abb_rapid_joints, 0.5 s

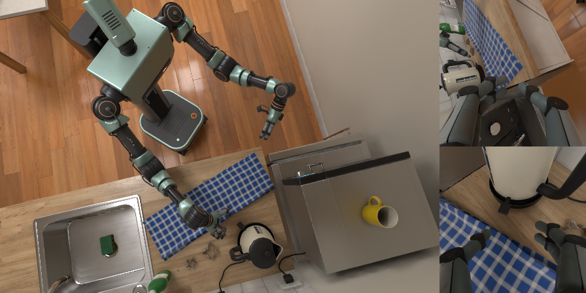R joints 51 22 67 25 -86 77, 742 -394 85, 57 8 -82, 11 -99 -2, 73, tips 0 -46 146, 12 45 146, -12 45 146. L joints 57 -1 60 47 -101 -64, 682 54 116, 12 -73 -68, -10 67 -74, 18, tips 0 18 146, 12 -17 147, -12 -17 147. Torso joints 670. Camera 627 -266 1225, -9 14 -99, 85 52 0
T_ROB_R: MoveAbsJ [51.4,21.8,67.2,25.4,-85.7,76.6], vmax, fine, tool0;
T_ROB_R: g_MoveTo 73.4;
T_ROB_R: Set_thumb [0.0,-45.7,145.8];
T_ROB_R: Set_index [11.5,45.1,146.4];
T_ROB_R: Set_middle [-11.5,44.7,146.4];
T_ROB_L: MoveAbsJ [57.1,-1.4,59.8,46.7,-101.0,-64.0], vmax, fine, tool0;
T_ROB_L: g_MoveTo 17.7;
T_ROB_L: Set_thumb [0.0,18.0,146.0];
T_ROB_L: Set_index [11.5,-16.8,146.7];
T_ROB_L: Set_middle [-11.5,-16.8,146.6];
Set_torso [670.5];

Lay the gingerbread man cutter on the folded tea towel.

T_ROB_R: MoveAbsJ [54.5,25.9,58.6,19.5,-81.8,83.0], vmax, fine, tool0;
T_ROB_R: g_MoveTo 73.8;
T_ROB_R: Set_thumb [0.0,-46.0,145.8];
T_ROB_R: Set_index [11.5,45.1,147.1];
T_ROB_R: Set_middle [-11.5,45.4,147.1];
T_ROB_L: MoveAbsJ [57.2,-1.5,59.7,46.7,-100.9,-64.1], vmax, fine, tool0;
T_ROB_L: g_MoveTo 17.3;
T_ROB_L: Set_thumb [0.0,18.3,146.1];
T_ROB_L: Set_index [11.5,-17.5,146.2];
T_ROB_L: Set_middle [-11.5,-17.3,146.6];
